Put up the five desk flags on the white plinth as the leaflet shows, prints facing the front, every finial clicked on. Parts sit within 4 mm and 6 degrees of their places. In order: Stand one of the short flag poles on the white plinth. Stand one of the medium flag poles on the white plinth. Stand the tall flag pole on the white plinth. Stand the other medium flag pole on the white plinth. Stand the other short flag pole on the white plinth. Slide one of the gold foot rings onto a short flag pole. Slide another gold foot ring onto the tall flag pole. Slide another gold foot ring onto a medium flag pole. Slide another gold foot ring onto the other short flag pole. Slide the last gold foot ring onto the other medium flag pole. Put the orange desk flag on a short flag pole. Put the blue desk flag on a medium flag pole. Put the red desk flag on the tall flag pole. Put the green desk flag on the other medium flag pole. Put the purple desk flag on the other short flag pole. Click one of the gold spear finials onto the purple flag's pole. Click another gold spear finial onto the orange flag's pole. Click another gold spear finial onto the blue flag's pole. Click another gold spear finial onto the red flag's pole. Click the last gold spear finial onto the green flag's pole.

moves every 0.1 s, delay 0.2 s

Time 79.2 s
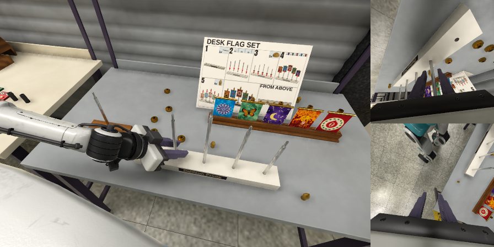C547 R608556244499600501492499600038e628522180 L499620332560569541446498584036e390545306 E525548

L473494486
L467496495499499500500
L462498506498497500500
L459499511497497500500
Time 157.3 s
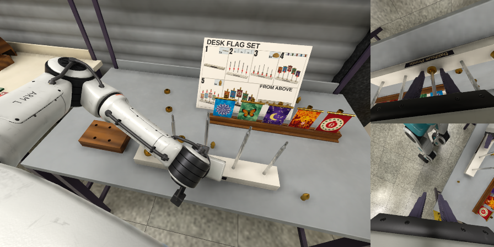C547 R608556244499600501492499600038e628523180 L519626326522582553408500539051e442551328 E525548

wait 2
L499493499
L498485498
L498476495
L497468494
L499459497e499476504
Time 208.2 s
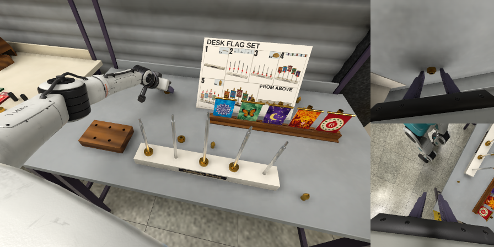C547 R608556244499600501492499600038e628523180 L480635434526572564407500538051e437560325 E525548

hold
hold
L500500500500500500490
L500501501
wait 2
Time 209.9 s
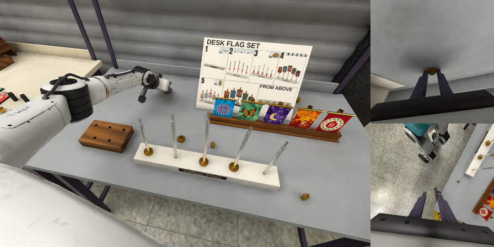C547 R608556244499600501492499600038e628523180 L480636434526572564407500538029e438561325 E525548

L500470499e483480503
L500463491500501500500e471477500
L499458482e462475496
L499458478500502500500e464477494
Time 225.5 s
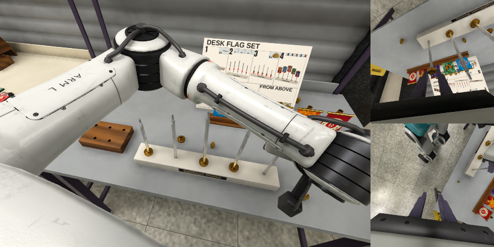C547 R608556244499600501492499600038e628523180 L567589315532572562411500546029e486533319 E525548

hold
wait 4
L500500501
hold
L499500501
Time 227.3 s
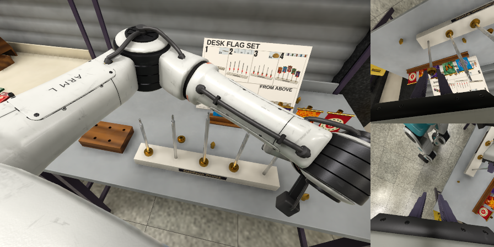C547 R608556244499600501492499600038e628523180 L567590316532572562411500546029e485534319 E525548

hold
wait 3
L500499500
L500498500
L500498500
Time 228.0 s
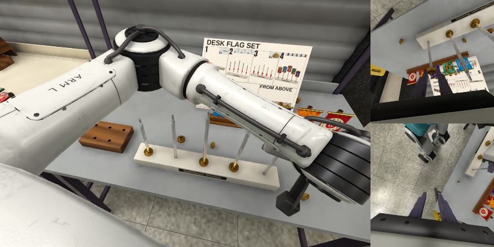C547 R608556244499600501492499600038e628523180 L567590315532572562411500546029e485534319 E525548

hold
hold
L500501500
hold
L500501500
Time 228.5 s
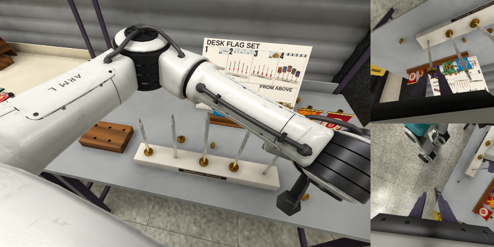C547 R608556244499600501492499600038e628523180 L566589315532572562411500546029e485533319 E525548

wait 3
L501500500
L501500501
L501500501
L501500501
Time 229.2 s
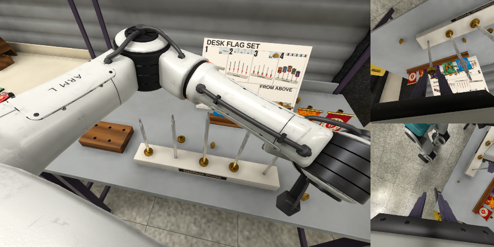C547 R608556244499600501492499600038e628523180 L567589316532572562411500546029e485533319 E525548

hold
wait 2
L500499501
hold
hold
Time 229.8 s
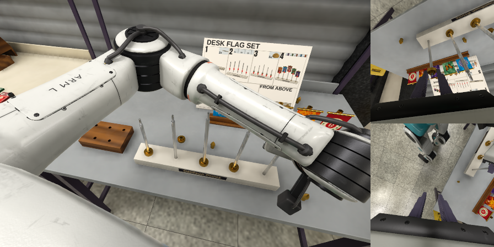C547 R608556244499600501492499600038e628523180 L567589316532572562411500546029e485534319 E525548

L500500501
hold
hold
hold
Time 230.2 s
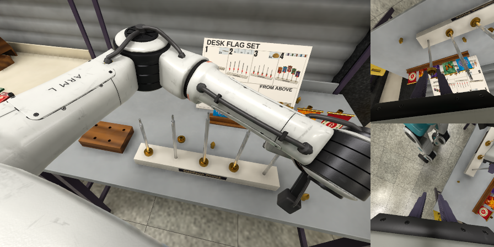C547 R608556244499600501492499600038e628523180 L567589316532572562411500546029e485533319 E525548

hold
hold
L500500499
hold
L500500499
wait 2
L500501500
hold
L500501500
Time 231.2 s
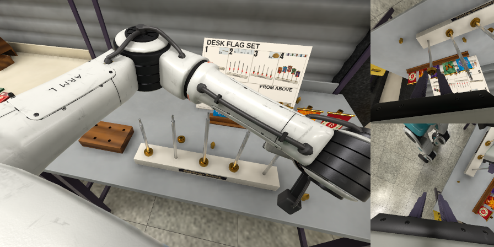C547 R608556244499600501492499600038e628523180 L567589316532572562411500546029e485533319 E525548

L500501500
hold
L499502499
hold
L500500500
hold
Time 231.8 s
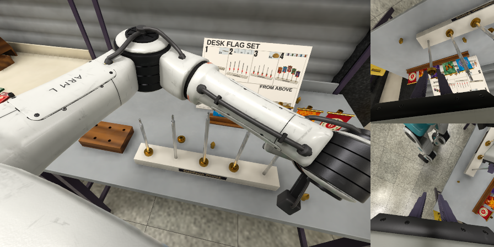C547 R608556244499600501492499600038e628523180 L567590316532572562411500546029e485534319 E525548

hold
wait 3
L499499500
L499498500
L500497500
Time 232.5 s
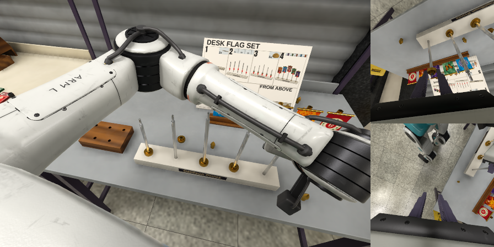C547 R608556244499600501492499600038e628523180 L567590316532572562411500546029e485534319 E525548

hold
L500499500
hold
hold
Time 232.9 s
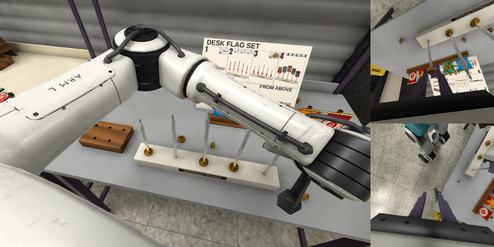C547 R608556244499600501492499600038e628523180 L567589316532572562411500546029e485533319 E525548

L500501499
hold
L500502500
hold
hold
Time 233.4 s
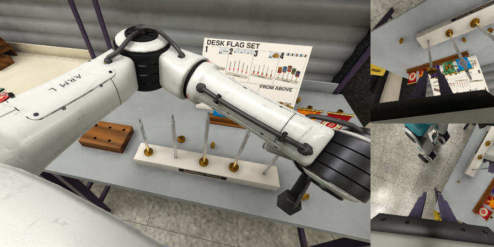C547 R608556244499600501492499600038e628523180 L567589316532572562411500546029e485533319 E525548

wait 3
L500501499
hold
L500501500
L500501500
L500501500
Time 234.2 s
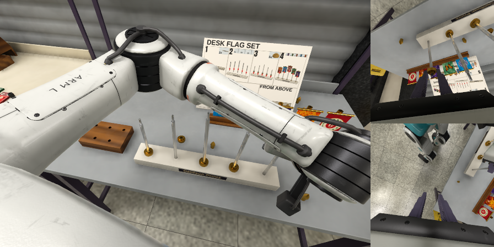C547 R608556244499600501492499600038e628523180 L567589316532572562411500546029e485534319 E525548

L500501500
hold
hold
hold
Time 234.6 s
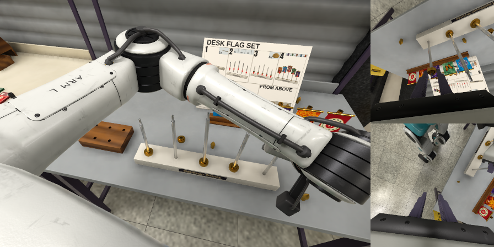C547 R608556244499600501492499600038e628523180 L567590316532572562411500546029e485534319 E525548

L500501500
hold
L500501500
L500501500
L500502499
hold
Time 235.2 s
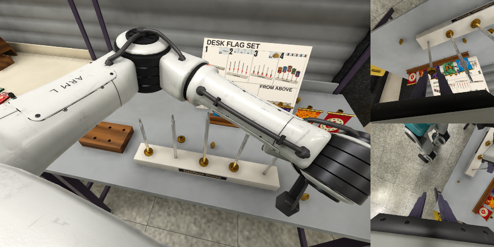C547 R608556244499600501492499600038e628523180 L567590316532572562411500546029e485534319 E525548

hold
hold
L500501500
L500504500
L500505500
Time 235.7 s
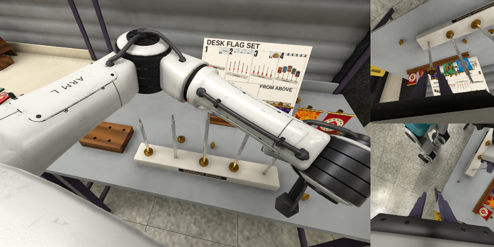C547 R608556244499600501492499600038e628523180 L567591315532572562411500546029e485535319 E525548

L500505500
L499506500
L499506500
L499506501
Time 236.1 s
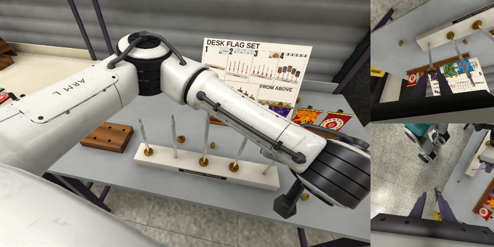C547 R608556244499600501492499600038e628523180 L567593315532572562411500546029e486536319 E525548

L500506501
L500505500
L500505499
L499505500
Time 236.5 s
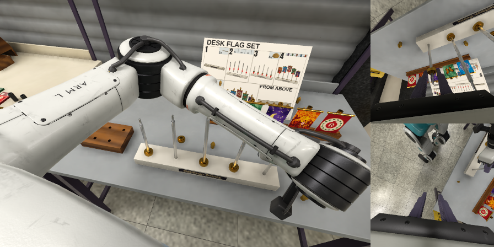C547 R608556244499600501492499600038e628523180 L566596316532572562411500546029e485537319 E525548

L499506500
L500506500
L500506500
L500505500
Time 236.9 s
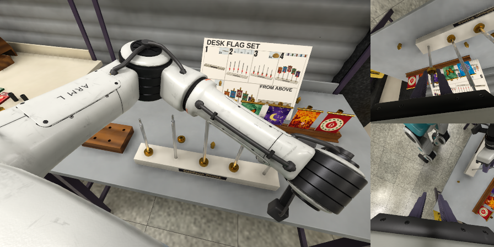C547 R608556244499600501492499600038e628523180 L566598315532572562411500546029e485539319 E525548

L500505500
L500506500
L500506500
L501505500
